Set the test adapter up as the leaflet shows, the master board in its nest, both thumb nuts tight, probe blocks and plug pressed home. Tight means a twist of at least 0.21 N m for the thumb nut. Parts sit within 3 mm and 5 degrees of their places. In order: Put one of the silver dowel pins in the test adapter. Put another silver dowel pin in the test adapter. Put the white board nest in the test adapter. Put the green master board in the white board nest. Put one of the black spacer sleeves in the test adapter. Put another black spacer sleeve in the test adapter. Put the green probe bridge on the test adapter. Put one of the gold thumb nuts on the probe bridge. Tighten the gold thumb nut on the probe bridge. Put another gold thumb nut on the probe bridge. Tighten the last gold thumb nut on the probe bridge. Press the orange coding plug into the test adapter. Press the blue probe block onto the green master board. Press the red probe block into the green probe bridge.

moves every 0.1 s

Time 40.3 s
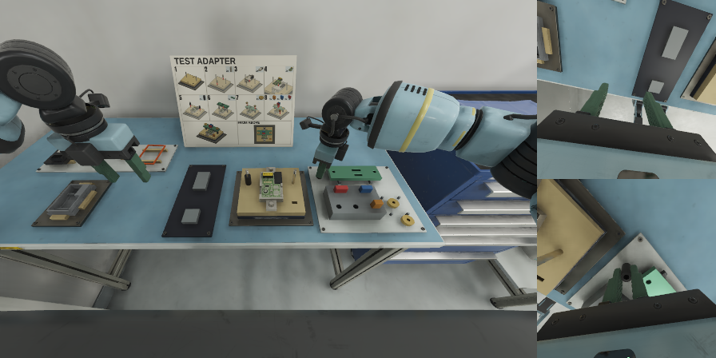C550 R541607345500600500550500587016e599543295 L421580318499600500600501501062e367539265 E500550

R497491498500503500500
R493482496500507500500e498488501
R483474493500516500500e492483503
R475471488499526500500
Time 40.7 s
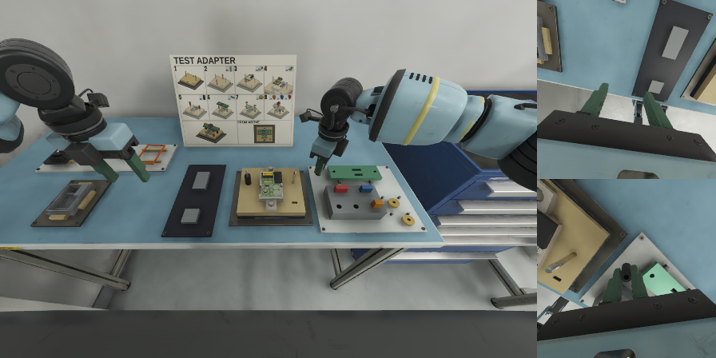C550 R538600344500600500561500580016e597538295 L421579317499600500600501501062e367539265 E500550

R470467486500531500500
R469468484500532500500
R470468485500532500500
R473474486499529500500
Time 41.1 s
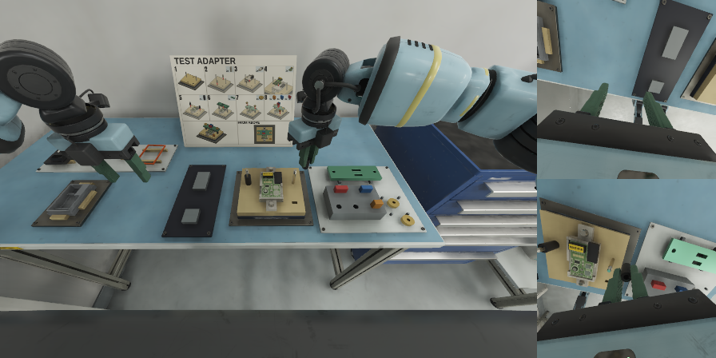C550 R524586337500600500591500542016e590531297 L421580318499600500600501501062e367539265 E500550

R482490491499519500500
R491505496499508500500
R497508499
hold
